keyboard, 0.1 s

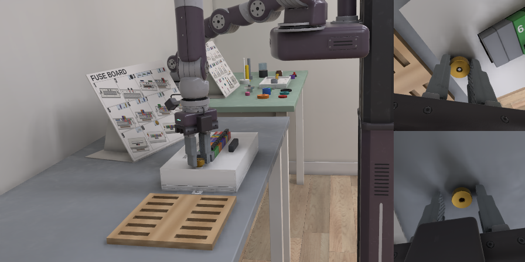R -87 409 2002, 0 100 0, 30 0 95, 48. L -17 351 1210, 0 100 0, 83 0 55, 28. Base. Camera 427, -1 22 97, 100 6 0

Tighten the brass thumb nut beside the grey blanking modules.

L> e9 x7
